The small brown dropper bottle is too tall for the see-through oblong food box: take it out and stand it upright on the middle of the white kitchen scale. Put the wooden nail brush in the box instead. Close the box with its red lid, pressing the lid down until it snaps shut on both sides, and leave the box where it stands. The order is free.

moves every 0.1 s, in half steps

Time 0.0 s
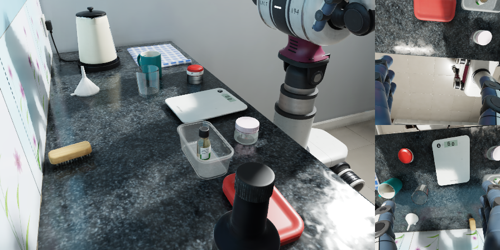C532 R501527465500600500536500407126t500425645i523574647m500574647r477574647e540468535 L563533362501600500465500594126t500576645i523426647m500426647r477426647e587461438

hold
L499502501
L494510503503500497500
L486522505506502492500e496504484
L477538508507504487500e497506472
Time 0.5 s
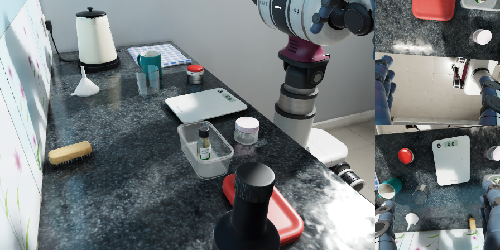C532 R501527465500600500536500407126t500425645i523574647m500574647r477574647e540468535 L562535363503600502466499594126t500576645i523426647m500426647r477426647e586462436

L470550512509504483500e495510463
L462560518510504482500e489516455
L453566524510506479500e488520448
L445570529507508479500e488524442
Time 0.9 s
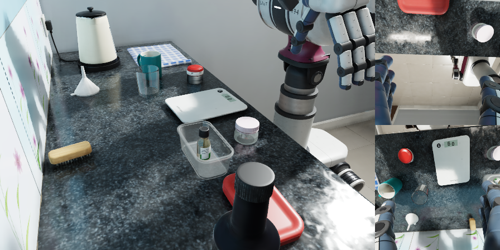C532 R501527465500600500536500407126t500425645i523574647m500574647r477574647e540468535 L554547367517598508469497595126t500576645i523426647m500426647r477426647e584465427

L439568532504510482500e489526438
L433564535503510486500e491530433
L429558536500510492500e495534432
L423548536496508499500e496536433
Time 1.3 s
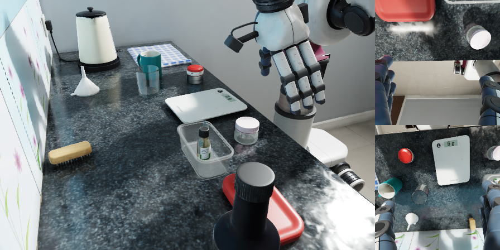C532 R501527465500600500536500407126t500425645i523574647m500574647r477574647e540468535 L541561374529595508476499597126t500576645i523426647m500426647r477426647e581472414

L418536536494504506500e502538436
L418522533493500513500e505538439
L422512529493498518500e508538442
L425498523493494521500e512536446
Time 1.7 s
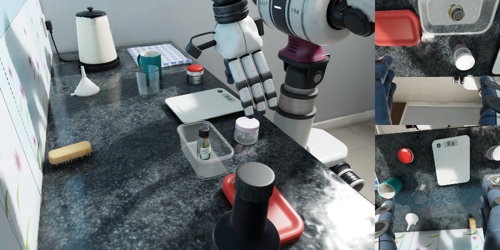C532 R501527465500600500536500407126t500425645i523574647m500574647r477574647e540468535 L524566381523597503477503597126t500576645i523426647m500426647r477426647e581480401

L432488516494490523500e512534452
L440484511497490523500e513530459
L450480507497490523500e513526465
L460480502498490518500e512522472
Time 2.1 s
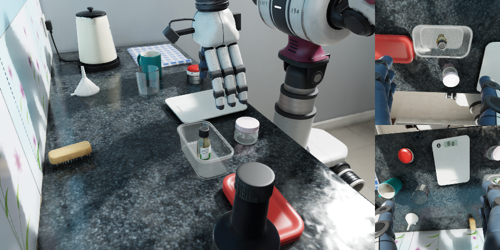C532 R501527465500600500536500407126t500425645i523574647m500574647r477574647e540468535 L510563383508600500470502595126t500576645i523426647m500426647r477426647e583486393

L472484500500490514500e509516480
L484490498500494508500e507510487
L494496500499498504500
hold
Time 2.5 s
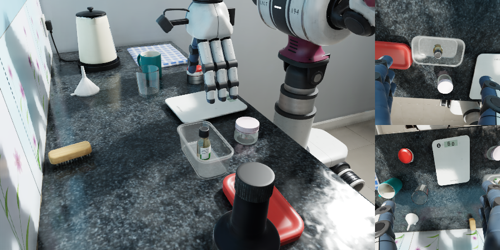C532 R501527465500600500536500407126t500425645i523574647m500574647r477574647e540468535 L506560383501600500465500594126t500576645i523426647m500426647r477426647e584489390

hold
hold
R499504499 L500506500e497494508
R496520499e496514496 L497520500501500499500e483482534
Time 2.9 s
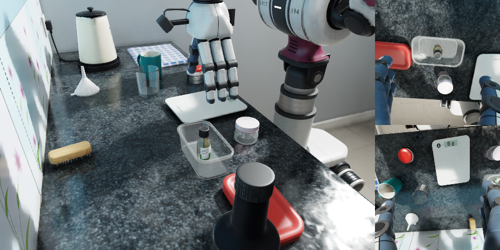C532 R501527465500600500536500407126t500425645i523574647m500574647r477574647e539468535 L506561383501600500465501594126t500576645i523426647m500426647r477426647e584488390

R494540500501500499500e492528497 L496540499e471482556
R493554499e487538498 L496554499500500497500e464490563
R496556499500500497500e487538501 L497556497e463498562
R501548499e490534504 L499548499e465502562
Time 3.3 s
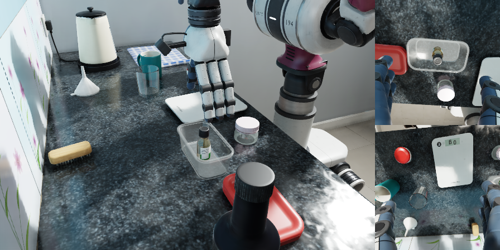C532 R499537464501600501536501407126t500425645i523574647m500574647r477574647e537475534 L505572383502600500465500594126t500576645i523426647m500426647r477426647e577486402

R506536503e491530508 L504534501e472504561
R506518503500500503500e491526514 L504516501500500503500e480500559
R506500503e494512514 L504498501499500504500e490492549
R507494501 Le494492528
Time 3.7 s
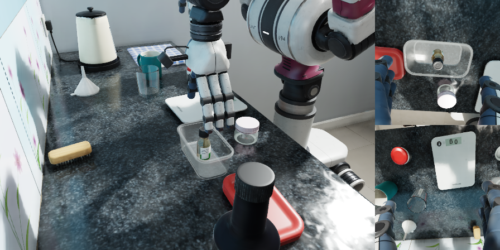C532 R500542465500600501536501407126t500425645i523574647m500574647r477574647e535480537 L506576383500600500465500594126t500576645i523426647m500426647r477426647e573486414

hold
R499504499500500500500
R494506497
Lt500497500i500503500m500503500r500503500
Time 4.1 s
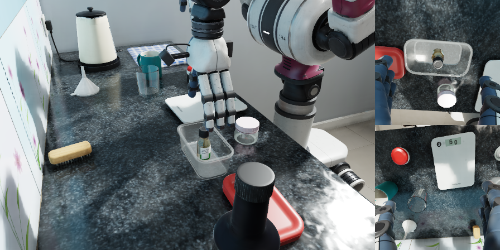C532 R500542465500600501536501407126t500425645i523574647m500574647r477574647e535480537 L506576383500600500465500594126t500576645i523426647m500426647r477426647e573485415

L500502500t500489500i500511500m500511500r500511500
L499512499499500499500t500488500i500512500m500512500r500512500
L499520499497500497500t500490500i500511500m500511500r500511500
L500520500t500492500i500511500m500511500r500511500
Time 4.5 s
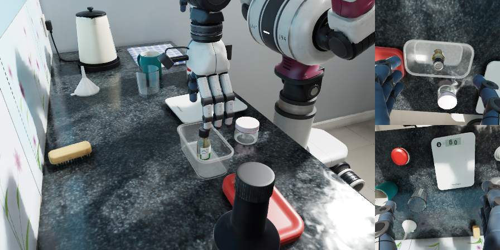C532 R501542465500600500536501407126t500425645i523574647m500574647r477574647e536480537 L506578383501600499465502594108t500564645i523439647m500439647r477439647e571486415

L501518501499500499500t500494500i500511500m500511500r500511500
L500518500497500500500t500494500i500511500m500511500r500511500
L497520500496500499500t500493500i500511500m500511500r500511500
L499520501t500492499i500511500m500511500r500511500
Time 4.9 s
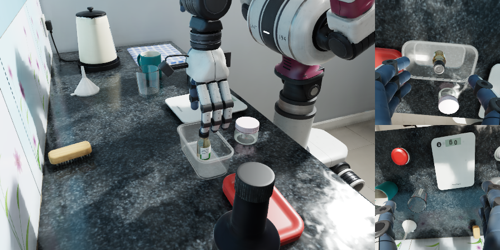C532 R501542465500600500536501407126t500425645i523574647m500574647r477574647e536480537 L506581383502600497465504594088t500557646i523452647m500452647r477452647e569487416

L499518501499500499500t500491499i500511500m500511500r500511500
L500518500499500499500t500491500i500512500m500512500r500512500
L499522499t500490500i500510500m500511500r500511500
L500528500t500490500i500505500m500505500r500505500
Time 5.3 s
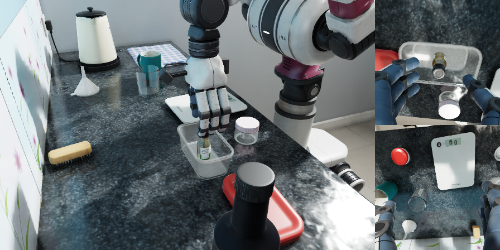C532 R501542465500600500536501407126t500425645i523574647m500574647r477574647e536480537 L506585383503600496465505594064t500547645i523465647m500466647r477466647e567488416

L500542500t500490500i500504500m500504500r500504500
L501554501t500489500
L500556503t500499499m500503499r500503499
L499548501t500496499i500504499m500504499r500504499
